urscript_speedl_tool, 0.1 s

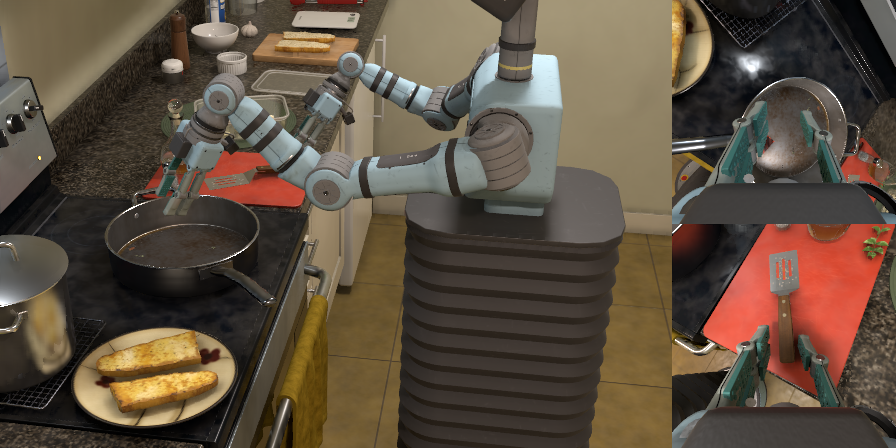R -96 957 2127, -56 77 -31, -30 16 94, 37. L -302 823 1608, -47 88 4, -54 -32 78, 42. Camera 1025, 0 48 88, 100 0 0

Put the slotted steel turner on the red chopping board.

speedl(in_tool([0.054, -0.059, -0.156, 0.00, 0.00, 0.00]), a=5) # right
rq_move(177) # right
speedl(in_tool([0.000, 0.000, 0.000, 0.00, 0.00, 0.00]), a=5) # left
rq_move(165) # left
